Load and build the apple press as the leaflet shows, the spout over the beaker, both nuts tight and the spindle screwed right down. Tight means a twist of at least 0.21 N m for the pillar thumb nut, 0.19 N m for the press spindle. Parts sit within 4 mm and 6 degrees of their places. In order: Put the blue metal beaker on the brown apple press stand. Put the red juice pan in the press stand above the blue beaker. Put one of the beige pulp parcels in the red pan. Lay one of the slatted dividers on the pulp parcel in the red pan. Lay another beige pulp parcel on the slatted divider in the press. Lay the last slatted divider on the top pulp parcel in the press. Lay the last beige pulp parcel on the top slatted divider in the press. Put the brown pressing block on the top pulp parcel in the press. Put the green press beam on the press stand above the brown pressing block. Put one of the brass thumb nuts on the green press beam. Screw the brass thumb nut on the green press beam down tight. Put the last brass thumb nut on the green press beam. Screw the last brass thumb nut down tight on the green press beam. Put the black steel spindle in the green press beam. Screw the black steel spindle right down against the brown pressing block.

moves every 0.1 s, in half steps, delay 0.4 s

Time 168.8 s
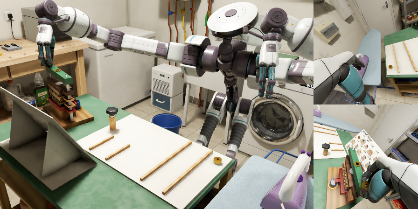C526 R372610573500600500496500400020t522537653i534577654m508578654e438606670 L603604496500600500517500598119t521514652i530370654m506370654e711591495

R501498503500540500500t502529490
R499498502500540500500
R499498502500538500500t503527490i497486495m499485494
R499500502500538500500
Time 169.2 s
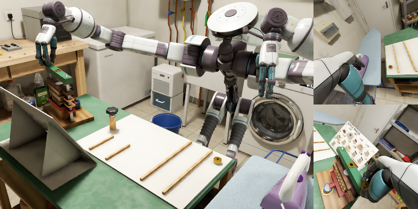C526 R372610573500600500467500406020t522537653i534577654m509579655e439608676 L603604496500600500517500598119t521514652i530370654m506370654e711591495

R499500502500540500500t503527491
R499500502502540501500i498487496m499486494e504494505
R499498502502540501500
R498498503502540501500
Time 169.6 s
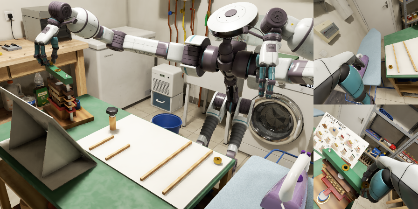C526 R372610573500600500441500419020t521537653i534577654m509579655e440609679 L603604496500600500517500598119t521514652i530370654m506370654e711591495

R498500503500540500500
R498498503500540500500t507526491
R498498503502536501500
R498498503503526499500
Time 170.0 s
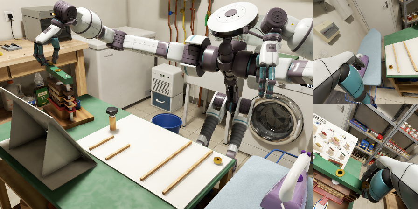C526 R373610573500600500420500440020t519537653i535576654m510580655e440608680 L603604496500600500517500598119t521514652i530370654m506370654e711591495

R499498504503518499500
R499500504502514501500t509525492i497490496
R498500506500514500500
R498498506501514498500t507526491i497490496m498484493
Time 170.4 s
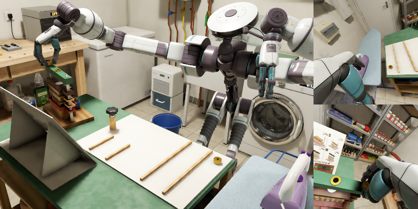C526 R373610573500600499407499463020t517537653i535575654m510580655e440607678 L603604496500600500517500598119t521514652i530370654m506370654e711591495

R498498506501514498500
R498498506502514501500
R498498506502516501500t508528490i496489496m500483493
R498498506501516498500
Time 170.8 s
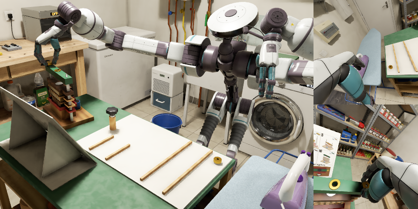C526 R373610573500600499404500473019t520538653i535574654m509580655e439607676 L603604496500600500517500598119t521514652i530370654m506370654e711591495

R498498506501514498500
R498498506501514498500
R501500503500496500500
hold
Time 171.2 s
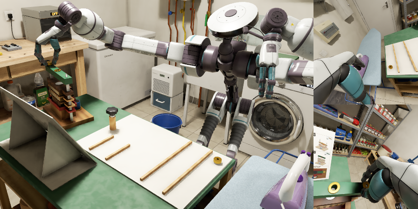C526 R373610573499600500402499482019t521538653i534575654m508580655e439606674 L603605496500600500517500598119t521514652i530370654m506370654e711591495

hold
hold
hold
Rt504516496i498493498m500490497
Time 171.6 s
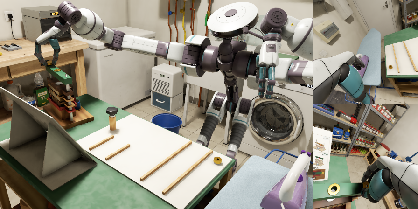C526 R373610573500600499401500483019t521538653i534575654m509580655e439606673 L603605496500600500517500598119t521514652i530370654m506370654e711591495

R499500502t500501500i500499500m500499500
Rt500499500i500501500m500501500
hold
Rt500500499i500500499m500501499
R502496501i500500499
R502476501t500497500i500504500m500505500
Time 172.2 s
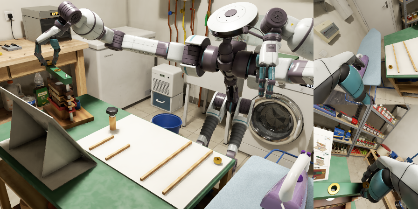C526 R372610573500600499401500484022t521536653i534576654m509580655e439606673 L603604497500600500517500598119t521514652i530370654m506370654e711591495

R507456497t500492500i499510500m500509500
R534458482500496500500t500491501i499512501
R564474466500492500500t500499501i499503501m500499500
R584488453500488500500t500499500i500501500m500499500e499490490
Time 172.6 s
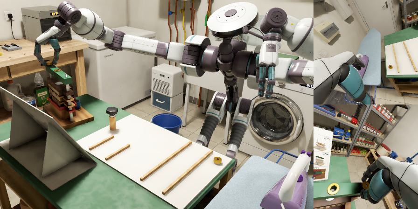C526 R373609573500600500401500484025t521535653i535579654m509582655e438606673 L603604497500600500517500598119t521514652i530370654m506370654e711591495

R593500444500486500500e499488487
R594504442501484498500t500498500i500502500
R594506442501484498500
R595504444501486498500
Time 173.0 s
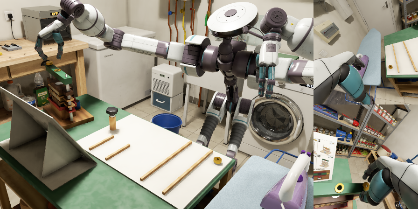C526 R380602569500600499402500481041t521528653i534589655m509589655e438604670 L603604497500600500517500598119t521514652i530370654m506370654e711591495

R598502447501486498500e497488472
R597502449499486497500e498484470
R597502449499486497500
R597504449501486498500
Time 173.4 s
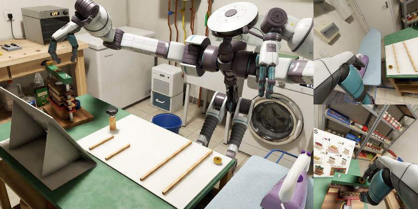C526 R400602557499600499405499470041t521527653i534589655m509588655e437603666 L603604497500600500517500598119t521514652i530370654m506370654e711591495

R596506446501486498500
R596506446499486497500e500484454
R595504448498486499500e502480451
R597500449500486500500e502480446
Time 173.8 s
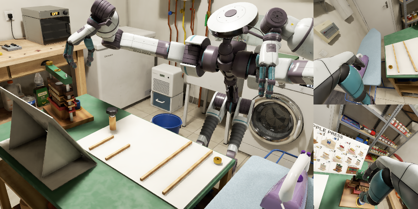C526 R421603545500600500408499460041t521527653i533589655m509589655e437600659 L603604497500600500517500598119t521514652i530370654m506370654e711591495

R597504449501484498500
R595504448501486498500
R595504448501486498500e508482433
R595502448498486499500e512480431
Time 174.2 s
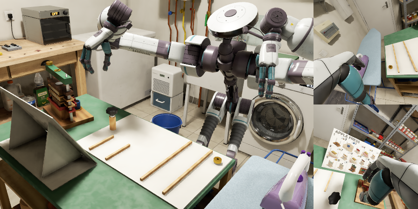C526 R441604534500600499413499451041t521527653i533589655m509589655e436597648 L603604496500600500517500598119t521514652i530370654m506370654e711591495

R595502448498486499500e513484430
R597510449500484500500e516484429
R597518452500484500500e518488430
R594528452499486497500e520492431
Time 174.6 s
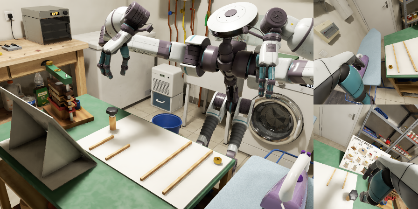C526 R462605522500600500419500442041t521527653i533589655m509589655e438593634 L603604497500600500517500598119t521514652i530370654m506370654e711591495

R590536452499486497500
R585546451500486500500
R583554452500486500500
R583556452498486499500e521514437
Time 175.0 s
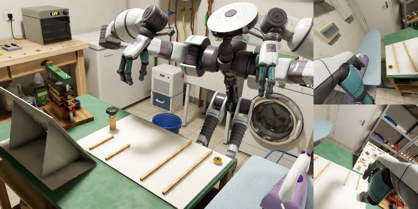C526 R483607511499600500426500433041t521527653i533589655m509589655e441590619 L603604497500600500517500598119t521514652i530370654m506370654e711591495

R582556454498486499500e525510437
R580556455498486499500
R582560454499486497500
R583556452500486500500e535520430
